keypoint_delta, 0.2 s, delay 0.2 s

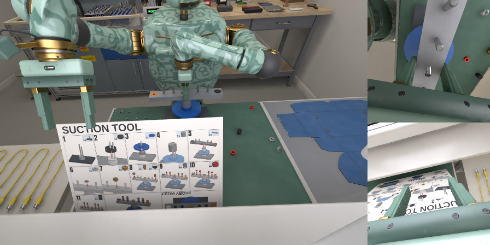R -245 243 260, -1 87 -50, -100 -2 -1, 75. L -11 428 610, 0 100 0, 2 0 -100, 46. Base. Camera 577, -3 70 72, 100 5 0

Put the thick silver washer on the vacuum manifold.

R500500500 L500501500499499487499499511
